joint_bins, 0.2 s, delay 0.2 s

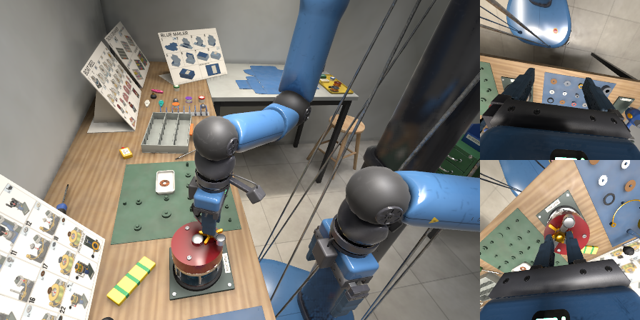R joints -43 2 105 0 -107 67, 350 32 178, 1 0 -100, 41 91 0, 26. L joints -10 -47 141 0 -94 10, 159 202 192, 0 0 -100, 0 100 0, 94. Torso joints 845. Base. Camera 407 399 645, -22 -76 -61, -97 21 9

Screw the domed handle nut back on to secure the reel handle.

128 127 129 128 128 43 70 128 128 128 128 128 128 255 128 128 128 128
